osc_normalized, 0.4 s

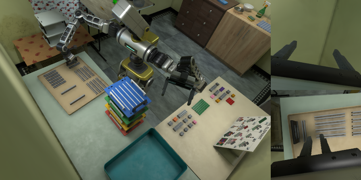R 321 -435 143, -35 -1 -94, -3 100 0, 24. L 393 490 652, 93 34 -17, -34 94 0, 110. Base. Camera 875 558 1268, -51 -30 -81, -64 76 12

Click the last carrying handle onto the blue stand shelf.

[-0.140, -0.484, -0.213, 0.000, 0.087, -0.145, 0.57, 0.000, 0.000, 0.000, 0.000, 0.000, 0.000, -1.00, 0.000, 0.000, 0.000]
